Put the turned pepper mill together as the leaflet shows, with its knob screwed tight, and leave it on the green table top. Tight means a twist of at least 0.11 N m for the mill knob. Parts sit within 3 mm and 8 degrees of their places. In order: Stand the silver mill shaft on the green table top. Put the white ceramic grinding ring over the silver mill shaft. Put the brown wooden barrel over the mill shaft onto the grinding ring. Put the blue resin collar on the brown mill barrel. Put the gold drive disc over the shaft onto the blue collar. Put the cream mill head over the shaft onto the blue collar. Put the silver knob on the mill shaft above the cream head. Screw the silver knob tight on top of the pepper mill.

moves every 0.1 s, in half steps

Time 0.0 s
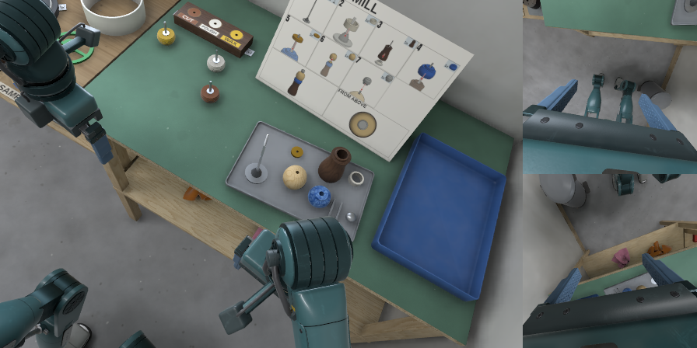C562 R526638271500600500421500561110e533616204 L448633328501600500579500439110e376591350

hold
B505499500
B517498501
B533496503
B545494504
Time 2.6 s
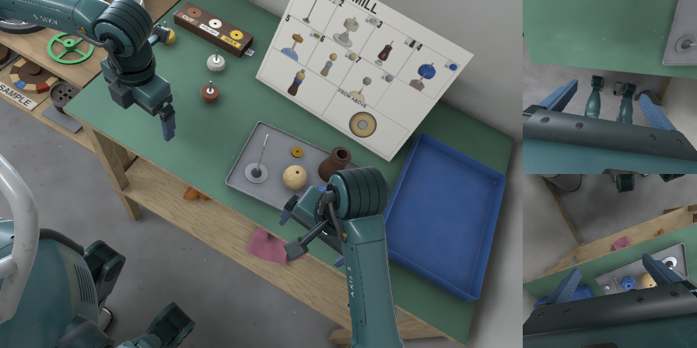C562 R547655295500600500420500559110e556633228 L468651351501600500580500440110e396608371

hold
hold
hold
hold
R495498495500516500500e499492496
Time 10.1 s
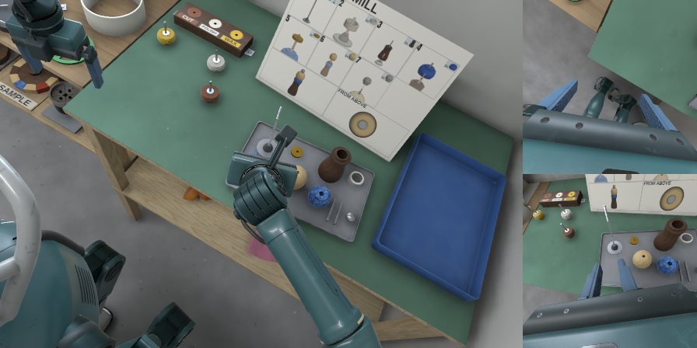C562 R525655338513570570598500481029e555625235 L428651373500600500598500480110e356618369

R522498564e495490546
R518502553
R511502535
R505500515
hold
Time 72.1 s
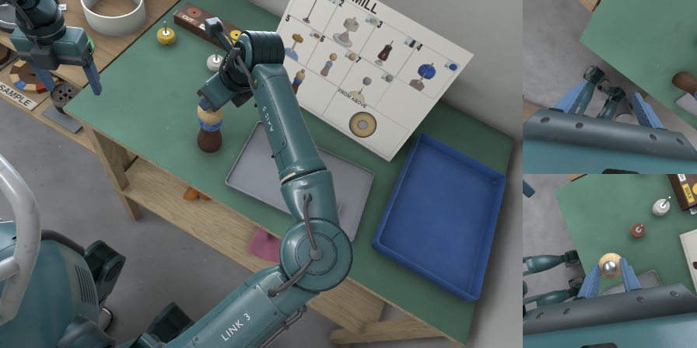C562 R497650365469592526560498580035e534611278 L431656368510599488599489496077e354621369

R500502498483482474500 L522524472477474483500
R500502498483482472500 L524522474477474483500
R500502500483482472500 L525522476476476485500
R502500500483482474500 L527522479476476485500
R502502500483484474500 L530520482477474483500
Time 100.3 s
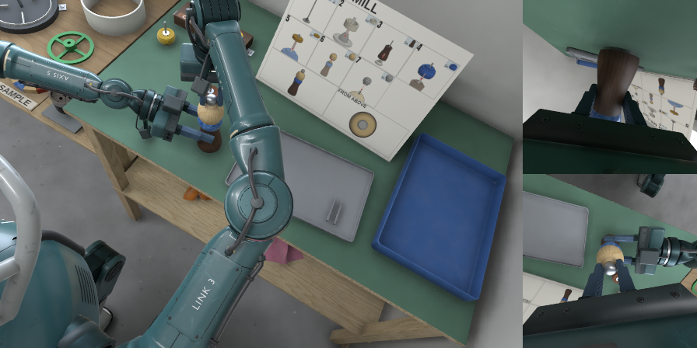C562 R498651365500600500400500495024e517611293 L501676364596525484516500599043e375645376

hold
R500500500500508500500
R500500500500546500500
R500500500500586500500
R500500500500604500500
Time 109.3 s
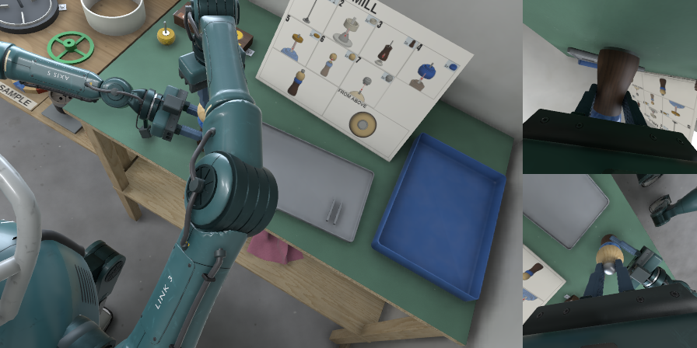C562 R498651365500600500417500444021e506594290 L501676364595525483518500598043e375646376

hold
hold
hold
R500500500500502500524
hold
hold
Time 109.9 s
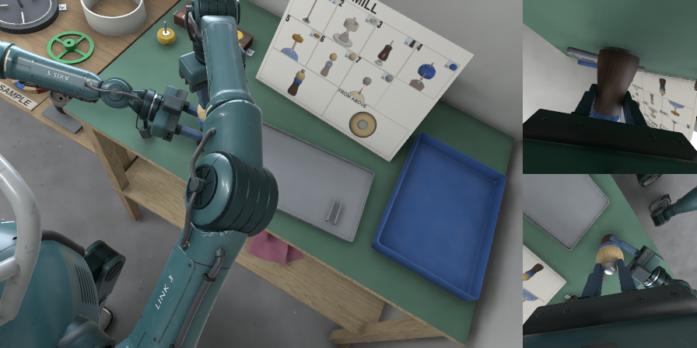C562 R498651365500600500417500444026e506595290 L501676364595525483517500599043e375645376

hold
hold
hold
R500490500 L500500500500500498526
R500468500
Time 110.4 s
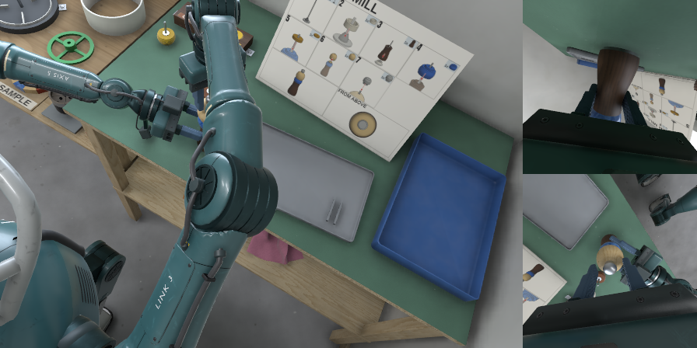C562 R498651365500600500417500445045e506594290 L501676364596525484517500599043e375646376

R506448499 L489498502500500500500
R518438500 L466492506
R536438501 L445486509
R552446504 L430482515
R556458503 L422480515
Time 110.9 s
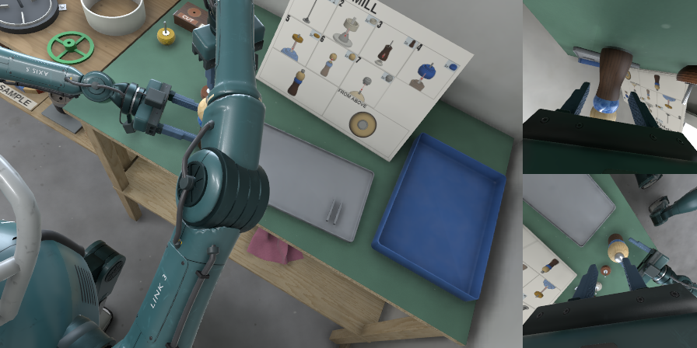C562 R506635365500600500417500445045e504595291 L490673366596525484516500599069e363646374

R546468503 L420480515
R530478502 L428482512
R514492501 L445486509e448490475
L466492506e469492484
L484494501
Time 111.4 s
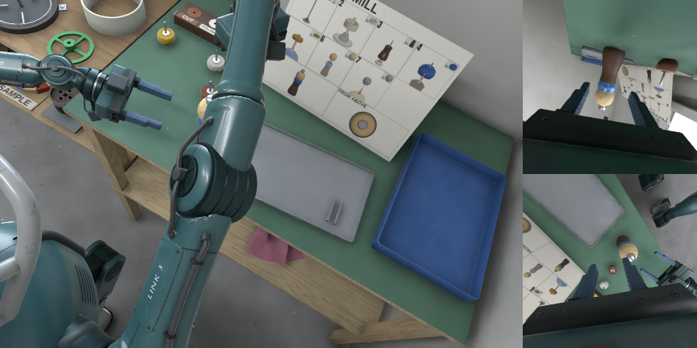C562 R513630366500600500417500444045e501599295 L473669369596525484516500599069e347645367

L494498501
hold
hold
hold
hold
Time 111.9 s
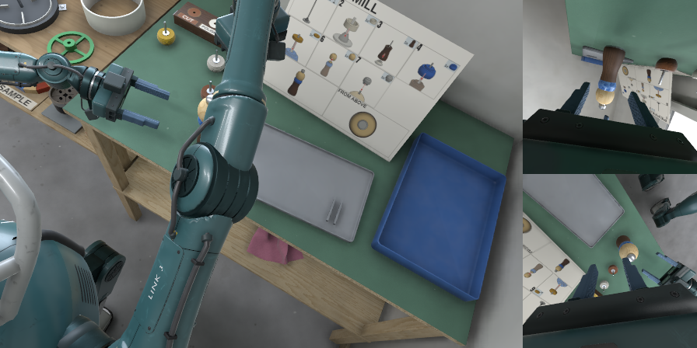C562 R513630366500600500417500445045e501599295 L472668369596525484517500599069e346645366

hold
hold
hold
hold
hold
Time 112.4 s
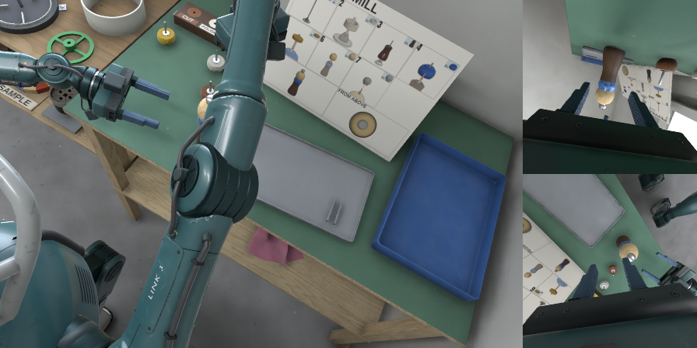C562 R513630366500600500417500445045e501599295 L472668369596525484517500599069e346645366

done
